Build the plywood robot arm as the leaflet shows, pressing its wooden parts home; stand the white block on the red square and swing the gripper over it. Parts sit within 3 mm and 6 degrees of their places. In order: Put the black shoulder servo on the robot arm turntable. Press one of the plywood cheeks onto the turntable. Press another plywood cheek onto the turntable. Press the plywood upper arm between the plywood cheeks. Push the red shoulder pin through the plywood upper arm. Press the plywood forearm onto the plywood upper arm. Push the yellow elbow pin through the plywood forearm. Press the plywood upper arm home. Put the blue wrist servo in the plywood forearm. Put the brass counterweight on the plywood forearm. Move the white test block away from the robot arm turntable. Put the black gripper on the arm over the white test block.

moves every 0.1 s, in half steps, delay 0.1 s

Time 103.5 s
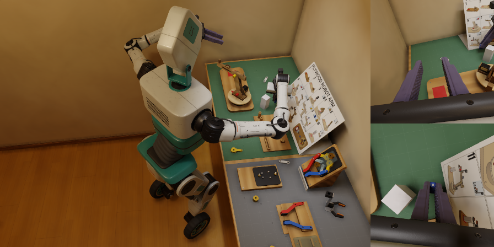C551 R617841565510593536596500474011e592784468 L542784634591542499498500400040e413780617

R500496500
hold
hold
R499476513498494499500
R497450531495488497500
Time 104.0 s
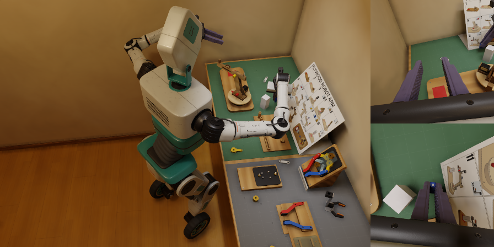C551 R617840565510593536596500474011e592783468 L542784634591542498498500400040e413780617

R491436556490478494500
R485434573487470490500
R466430573487464490500
R447426559491462492500
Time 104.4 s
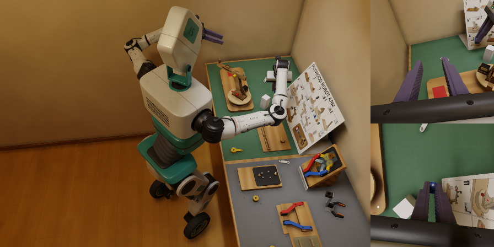C551 R615828576508595531599495490011e589774484 L542784634591542499498500400040e413780617

R431426540493464496500
R418428522494464499500
R410430508497466501500
R408432500499466502500
